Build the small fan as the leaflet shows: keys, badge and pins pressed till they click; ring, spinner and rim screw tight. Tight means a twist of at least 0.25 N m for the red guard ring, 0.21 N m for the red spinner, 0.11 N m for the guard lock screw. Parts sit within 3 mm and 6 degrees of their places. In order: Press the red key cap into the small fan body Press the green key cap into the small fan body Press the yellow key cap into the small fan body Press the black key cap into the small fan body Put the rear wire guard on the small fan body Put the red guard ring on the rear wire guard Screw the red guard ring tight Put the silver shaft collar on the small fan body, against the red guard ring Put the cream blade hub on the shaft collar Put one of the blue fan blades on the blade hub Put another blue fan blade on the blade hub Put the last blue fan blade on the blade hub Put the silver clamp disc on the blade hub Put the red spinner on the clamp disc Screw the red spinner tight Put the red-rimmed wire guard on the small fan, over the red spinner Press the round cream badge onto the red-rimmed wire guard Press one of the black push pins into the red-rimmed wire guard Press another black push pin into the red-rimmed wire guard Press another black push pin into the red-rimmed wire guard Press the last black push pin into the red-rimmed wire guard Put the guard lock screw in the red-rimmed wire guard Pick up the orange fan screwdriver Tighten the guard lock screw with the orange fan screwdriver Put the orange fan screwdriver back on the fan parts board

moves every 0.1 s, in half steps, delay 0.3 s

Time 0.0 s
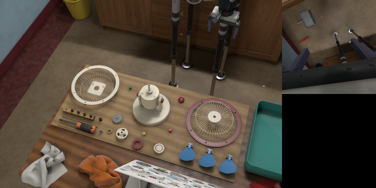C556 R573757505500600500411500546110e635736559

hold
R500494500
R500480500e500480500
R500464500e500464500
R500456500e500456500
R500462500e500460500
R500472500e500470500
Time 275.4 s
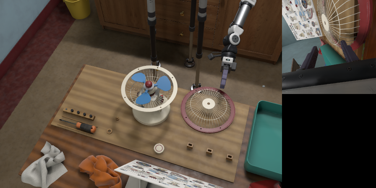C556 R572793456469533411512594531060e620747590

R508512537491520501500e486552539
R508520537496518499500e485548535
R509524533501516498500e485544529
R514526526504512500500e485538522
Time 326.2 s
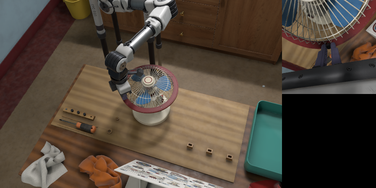C556 R458766429500600500542500409011e508712504

R502510501
R502508501
R504506501
R504506500
R505506498
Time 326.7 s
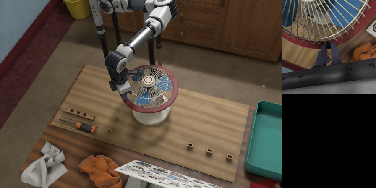C556 R458766429499600500542500409011e508712505

R502504494
R500504496
R497506497
R494506500
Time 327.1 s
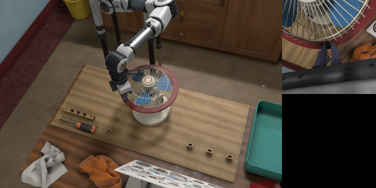C556 R458766429499600500542501409011e508712504

R493504502
R494504504
R498504506
R502504505
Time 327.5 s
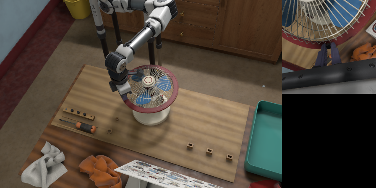C556 R458766429500600500542500409011e508712504

R506504502
R506506500
R505504498
R503504497
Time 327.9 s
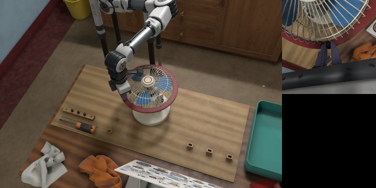C556 R458766429499600500542500409011e508712505

R499506497
hold
hold
R498508499
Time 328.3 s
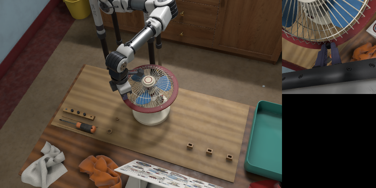C556 R458766429499600500542501409011e508713504

R500512500
R500516500
R500518500
hold
R500520500
hold
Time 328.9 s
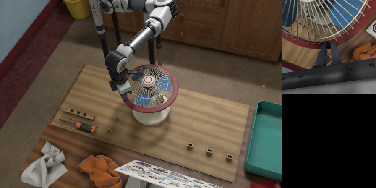C556 R458766429500600499542500409011e508713504

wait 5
R501508498
R500512500
hold
hold
R502510501
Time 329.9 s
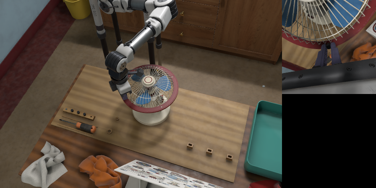C556 R458766429500600500542500409011e508713504

R503508503
R506508502
R506506500
R505506498
R502506494
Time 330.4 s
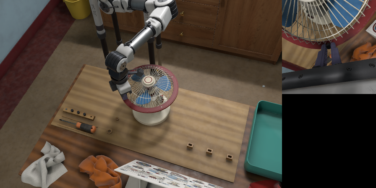C556 R458766429499600499542500409011e508713505

R498506493
R496506494
R494504500
R492504504
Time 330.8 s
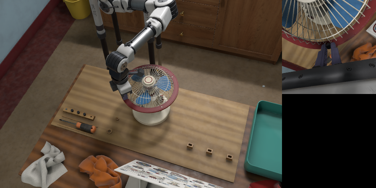C556 R459766429499600500542501409011e508713504

R495504507
R499506508
R502504505
R507504505
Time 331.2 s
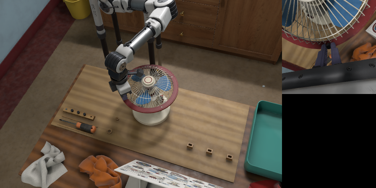C556 R458766429500600500542500409011e508713504

R509504499
R510504497
R508504495
R504504495
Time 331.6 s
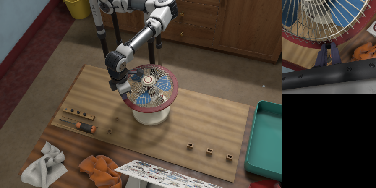C556 R458766430499600500542500409011e509713505

hold
R503504497
hold
hold
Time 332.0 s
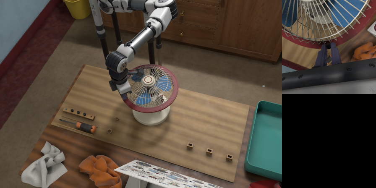C556 R458766430499600501542501409011e508714504

R503508497
R503512499
R503514499
R503516499
hold
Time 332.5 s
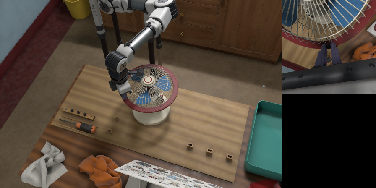C556 R458767430499600500542501409011e508714504

R501514498
R501514498
R501516498
hold
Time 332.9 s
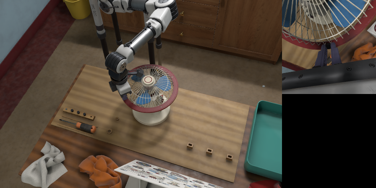C556 R458768430499600500542501409011e509714504

R501518498
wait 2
R501502498500500500514
R501502498500500500512
hold
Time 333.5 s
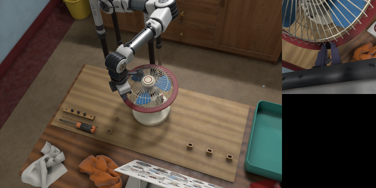C556 R458768430499600500542500409011e509714504

hold
R499502497
hold
R500498500
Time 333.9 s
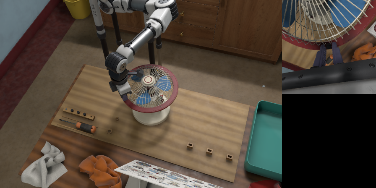C556 R458768430499600500542500409023e509714504

R498494499
R489484500500502500500
R471468502500508500500
R463466503500512500506
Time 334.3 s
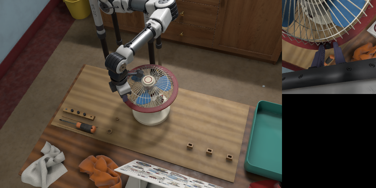C556 R458768429499600500542500409023e508714504

R464478504500512500500
R464496504502512501500
R460504504500514500500e485496484
R447518506500520500500e480502478
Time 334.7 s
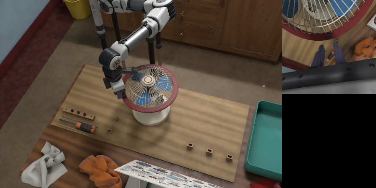C556 R451762430499600500536500407023e506712502

R431536509500528500500e477514470
R417556510500534500500e472528460
R414570509500538500500e469534457
R413576511500540500500e463536455
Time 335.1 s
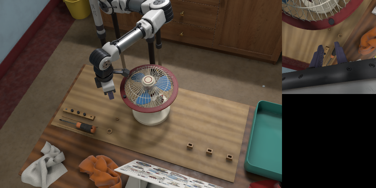C556 R440766431499600500521500402029e502713497

R413580511500538500500
R412580512500538500500
R414578513500538500500
R423574512500536500500e454536464
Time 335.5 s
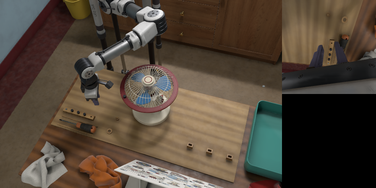C556 R421782434500600501493501400029e494721487

R437568509500528500500
R457556506499518502500
R480540503499510502500
R494524500
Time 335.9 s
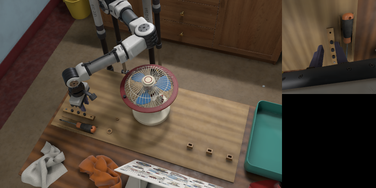C556 R405798436501600501468501405029e483729479

hold
R500502500
hold
hold
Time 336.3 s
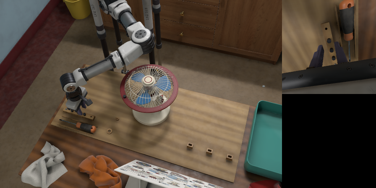C556 R402803436500600501464501407029e481733478

R500512500
R500526500
R498532499
R498530499e493510495
R500526500
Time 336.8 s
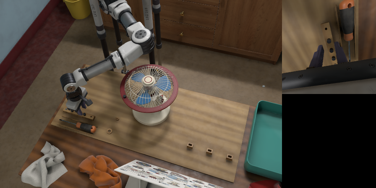C556 R402805437500600501464501407029e482735478

R502520501
R502512501
hold
R500500500
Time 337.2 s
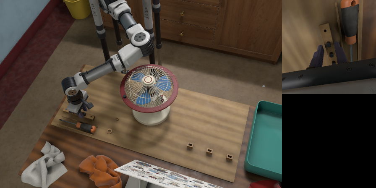C556 R402811437500600501464501407029e481737477

R500500500500500500471
hold
hold
hold
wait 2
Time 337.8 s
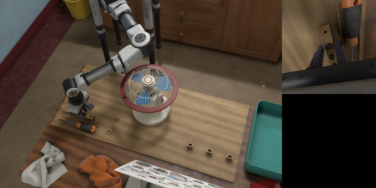C556 R402812437500600501464501407029e481737477

hold
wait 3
R500488500
R500476500
R506464502500504500500
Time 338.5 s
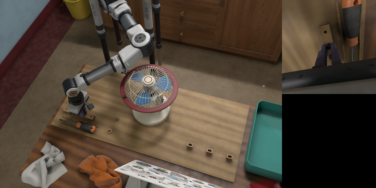C556 R402812437500600501464501407011e481737477

R515458506500512500500
R531446509500524500500e529468519
R548434515500536500500e542456530
R561420520500544500500
